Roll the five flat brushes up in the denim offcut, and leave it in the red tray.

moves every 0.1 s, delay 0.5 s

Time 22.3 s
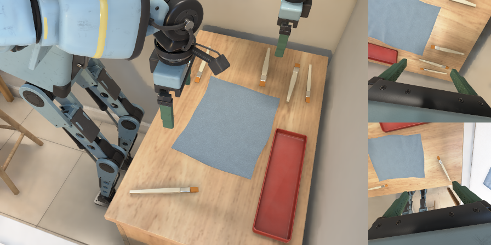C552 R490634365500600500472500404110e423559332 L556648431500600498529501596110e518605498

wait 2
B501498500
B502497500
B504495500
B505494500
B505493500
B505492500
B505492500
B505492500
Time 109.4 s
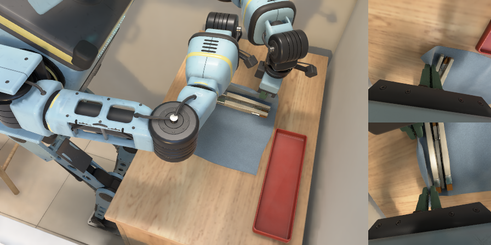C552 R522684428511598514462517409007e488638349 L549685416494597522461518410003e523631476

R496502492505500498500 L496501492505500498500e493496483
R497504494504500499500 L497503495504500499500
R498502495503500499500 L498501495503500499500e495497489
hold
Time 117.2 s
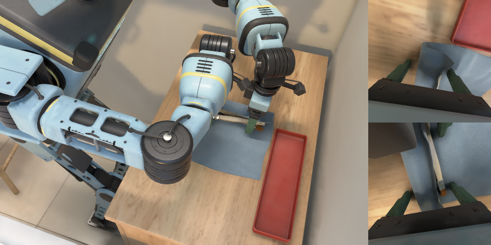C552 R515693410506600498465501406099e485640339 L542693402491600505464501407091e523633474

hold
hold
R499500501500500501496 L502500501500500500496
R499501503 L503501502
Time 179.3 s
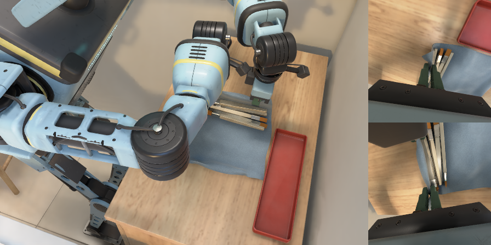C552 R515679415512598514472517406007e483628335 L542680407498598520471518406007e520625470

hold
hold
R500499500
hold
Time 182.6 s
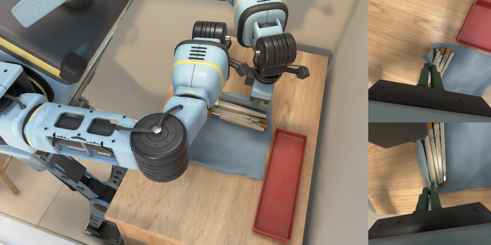C552 R515679415513598515472518406007e483628334 L542679406498598520471519406007e520625469

R499495497501500499500 L498496496
R498495496502500499500 L498496495502500500500
R498497495502500499500 L498497494502500500500
R498499494503500499500 L498500493502500499500
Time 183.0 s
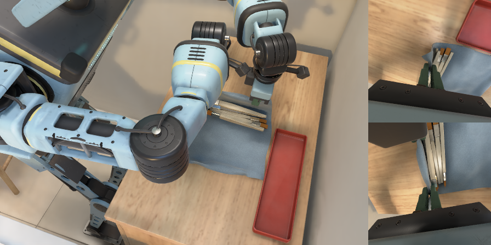C552 R515679415513598515472519406007e483628333 L542679406498598520471519406007e520625469

R498501494 L499501495503500499500
R498501494502500500500 L499501496
R499501496502500500500 L499501497502500499500
L499501497
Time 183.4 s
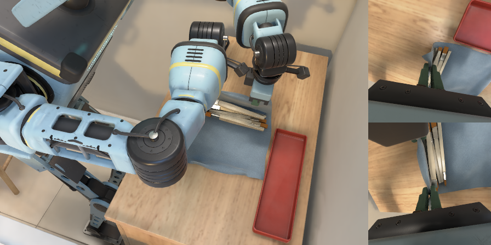C552 R514677413515597517472521406007e482627331 L541677404499597522471521407007e519623467

hold
hold
R500500500
hold
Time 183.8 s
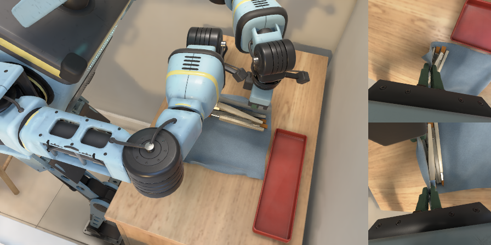C552 R513677411515597521472524407007e481629327 L541677402500597526471524407007e518623463

hold
hold
hold
hold
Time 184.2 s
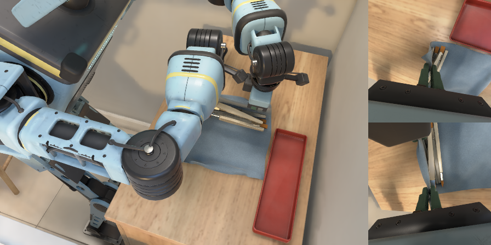C552 R513677410515597521472525407007e480629326 L541678401500596527471525408007e518623461

hold
hold
hold
hold
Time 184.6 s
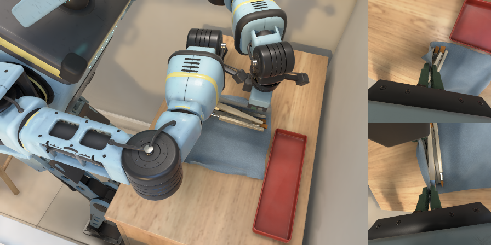C552 R513677410515597521472525407007e480629326 L541678401500596527471525408007e518623461

hold
hold
hold
hold
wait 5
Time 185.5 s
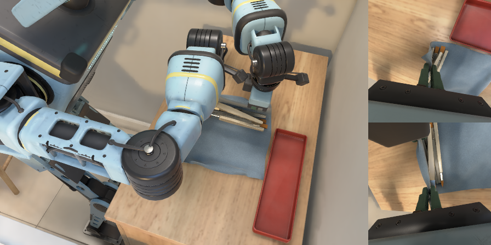C552 R513677410515597521472525407007e480629326 L541678401500596527471525408007e518623461

hold
hold
hold
hold
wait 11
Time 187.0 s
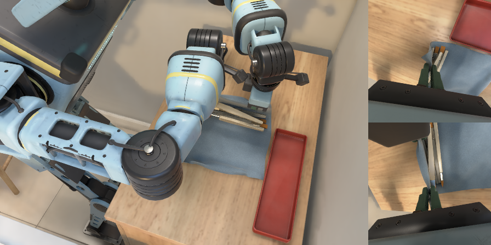C552 R513677410515597521472525407007e480629326 L541678401500596527471525408007e518623461

hold
hold
hold
hold
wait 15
